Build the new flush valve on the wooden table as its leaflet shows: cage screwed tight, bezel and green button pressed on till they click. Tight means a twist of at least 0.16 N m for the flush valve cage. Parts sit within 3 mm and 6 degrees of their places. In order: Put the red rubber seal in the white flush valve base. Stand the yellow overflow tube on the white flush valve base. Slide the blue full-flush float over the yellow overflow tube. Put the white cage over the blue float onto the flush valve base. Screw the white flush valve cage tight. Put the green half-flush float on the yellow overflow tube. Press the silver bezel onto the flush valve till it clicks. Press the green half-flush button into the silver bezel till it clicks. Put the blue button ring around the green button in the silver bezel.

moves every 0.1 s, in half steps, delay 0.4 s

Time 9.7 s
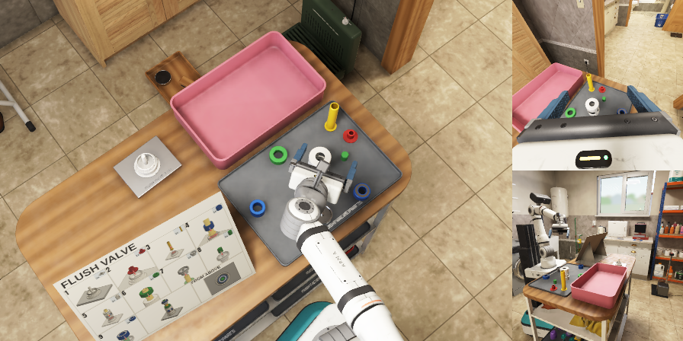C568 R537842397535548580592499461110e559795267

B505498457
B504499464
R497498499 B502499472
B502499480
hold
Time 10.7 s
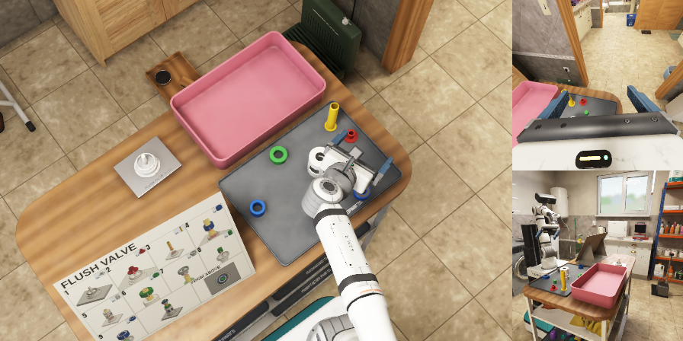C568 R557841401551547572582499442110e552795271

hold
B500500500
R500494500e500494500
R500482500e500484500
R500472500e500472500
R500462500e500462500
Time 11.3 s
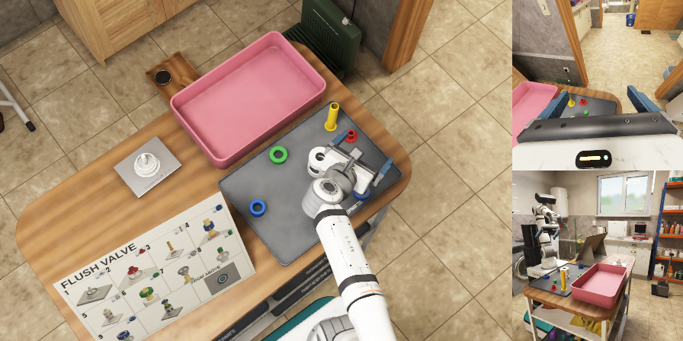C568 R557841401551547572582499442110e552795271

R500454500e500458500
R500448500e501458497
R500450500e501460497
R500458500e500460500
R500462500e500460500
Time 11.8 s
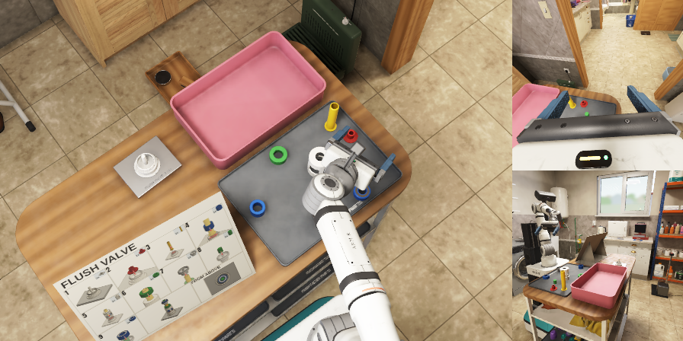C568 R557833401551547572582499442110e552790271

R500460500e500460500
R500460500e500460500
R500460500e500460500
R500462500e500460500
R500460500e500460500
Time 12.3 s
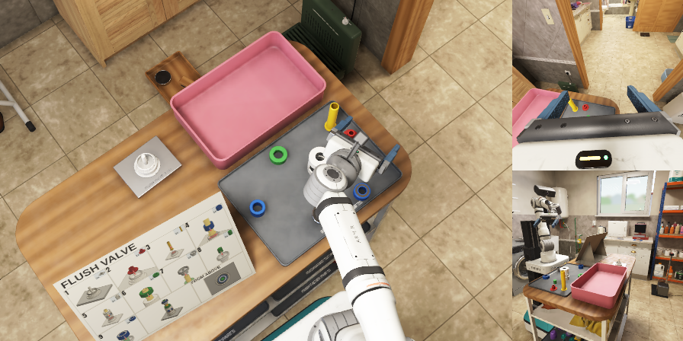C568 R557821401551548572582499442110e552779271

R500460500e500460500
R500460500e500460500
R500460500e500460500
R500460500e500458500
R500458500e500458500
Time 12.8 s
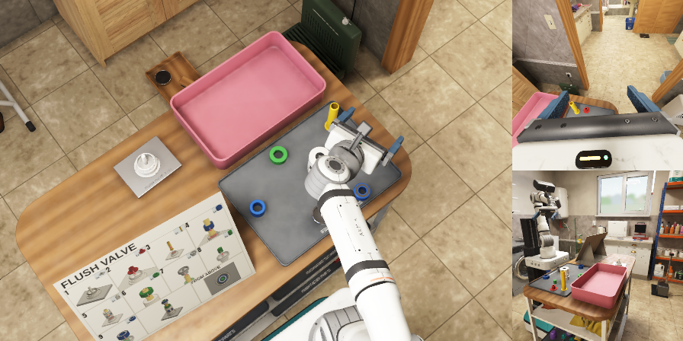C568 R557810401551547572582499442110e552768271

R500458500e500458500
R500458500e500458500
R500460500e498458501
R501466502e499458503
R501478502e499464503
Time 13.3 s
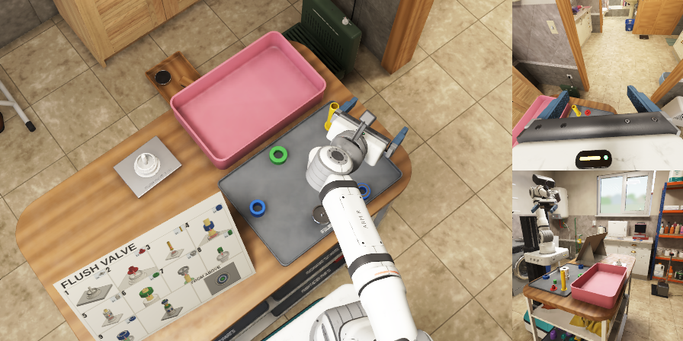C568 R557799401551547572582499442110e552757271

R500488500e499480503
hold
hold
hold
hold
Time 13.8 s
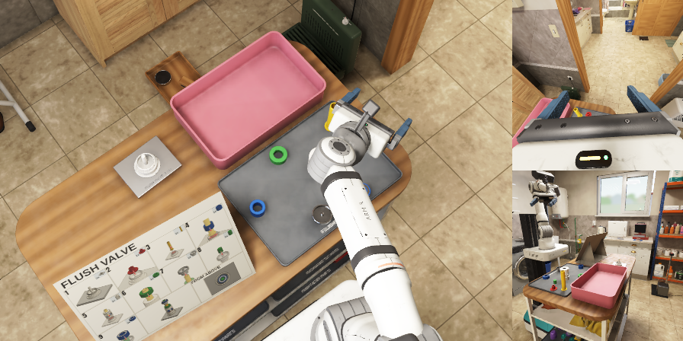C568 R558791401551547572582499442110e552746271

R502508508499506507500
R503520517498512517500
R504538523496522530500
R504552523495530540500
R503556521496534546500
R503552517498536545500
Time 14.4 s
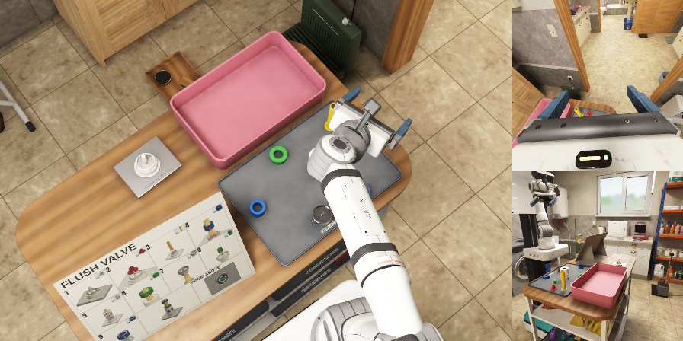C568 R558792402551550570580502440110e552745272

R501548513498538545500
R500546512499538544500
R500544512499538544500
R499542510498538542500
R499540510500540541500
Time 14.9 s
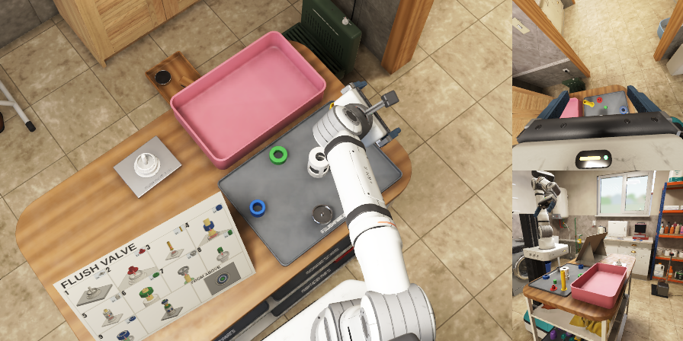C568 R558805407546571553553526419110e547742286

R497538511500542541500
R498536508499542539500
R498534508499542539500
R496534509499542539500
R496534509498542538500
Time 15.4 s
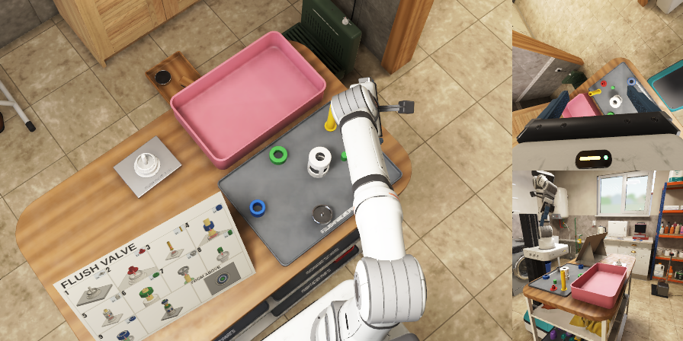C568 R558817410531587539507538408110e545741298

R496532509498542538500
R495530507498542538495
R495530507496544539500
R496530509495544537493
R496530509495544537500
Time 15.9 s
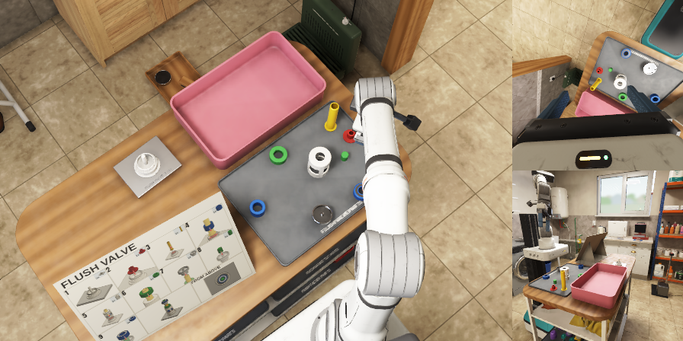C568 R557827413510595529458530414110e545742307

R496528509495544537496
R496526509493544536500
R496526509493544536496
R496526509493544536500
R496526509493544536496
